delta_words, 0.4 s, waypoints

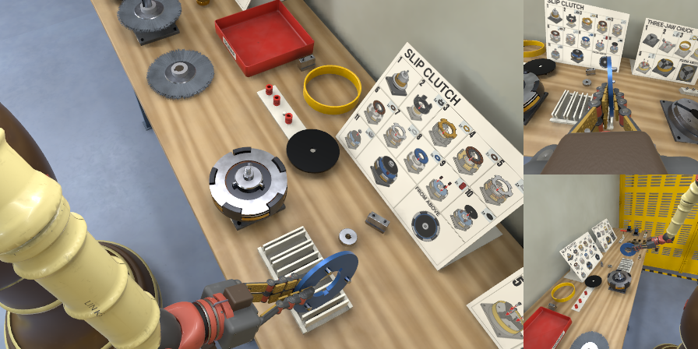R 65 773 253, 80 46 39, 52 -20 -83, 8. Base. Camera 962, 0 84 54, 100 0 0

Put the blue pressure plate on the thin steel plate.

R left 41 up 6 away 57 tipnear 17 ccw 9 tipright 17 close 8 B500500500
